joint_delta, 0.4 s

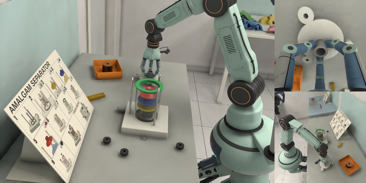R joints 42 14 105 10 53 -129, 335 -300 52, 0 0 -100, 13 99 0, 22, tips 0 -19 147, 17 11 147, -16 8 147. Torso joints 155. Base. Camera 487 968 685, -6 -86 -51, -100 3 7

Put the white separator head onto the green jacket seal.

R440401495480598574484t500521489i473482481m526488483 B500500500
